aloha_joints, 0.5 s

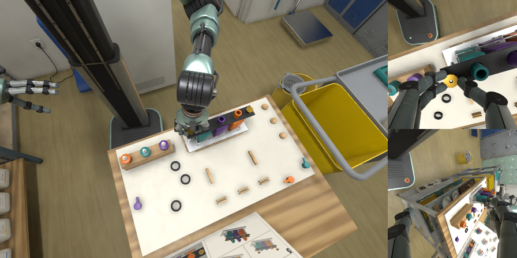R joints -42 8 136 55 -90 -83, 188 -76 196, -3 76 -65, 1 65 76, 126, tips 0 -75 146, 12 74 147, -12 74 147. L joints -16 38 119 37 -98 -81, 338 357 148, 0 0 -100, 16 99 0, 17, tips 0 17 145, 12 -17 147, -12 -17 146. Torso joints 945. Base. Camera 552 302 692, -37 11 -92, 17 98 5
[-0.271, 0.667, 2.081, 0.650, -1.709, -1.419, 0.13, 0.000, 0.017, 0.145, 0.012, -0.017, 0.147, -0.012, -0.017, 0.146, -0.735, 0.142, 2.373, 0.964, -1.567, -1.448, 1.00, 0.000, -0.075, 0.146, 0.012, 0.074, 0.147, -0.012, 0.074, 0.147, 0.945, 0.000, 0.000, 0.000]

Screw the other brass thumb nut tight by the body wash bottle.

[-0.266, 0.654, 2.081, 0.636, -1.723, -2.552, 0.02, 0.000, 0.006, 0.141, 0.012, -0.009, 0.144, -0.012, -0.010, 0.144, -0.736, 0.142, 2.375, 0.962, -1.567, -1.448, 1.00, 0.000, -0.075, 0.146, 0.012, 0.074, 0.147, -0.012, 0.074, 0.147, 0.945, 0.000, 0.000, 0.000]
